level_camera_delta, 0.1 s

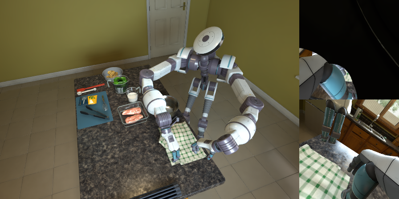R 120 1093 721, 1 100 0, 32 0 -95, 60, tips 21 18 153, 30 98 154, 6 98 154. L 303 1043 682, 0 100 0, 75 0 -66, 60, tips 21 -18 153, 30 -98 154, 6 -99 154. Camera 1156, -2 65 76, 100 3 0

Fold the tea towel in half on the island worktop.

R500507501500500500499t500500500i500500500m500500500 L500500500500500500499t500500500i500500500m500500500
